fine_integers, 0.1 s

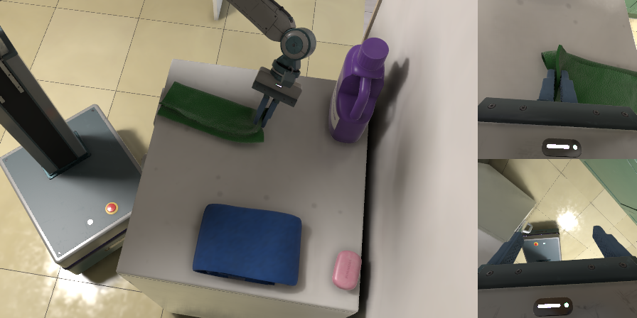R 725 -239 1084, 0 0 -100, 0 -100 0, 110. L 481 483 904, 22 -65 -72, -81 -54 23, 8. Camera 902 110 1922, -33 24 -91, 59 81 0
72481,-23871,108443,31389,8,-38,11000,48124,48258,90448,22614,-10891,7045,845

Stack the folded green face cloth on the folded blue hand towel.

72431,-23935,108456,31399,1,-18,11000,48091,48303,97041,22331,-9661,6323,463
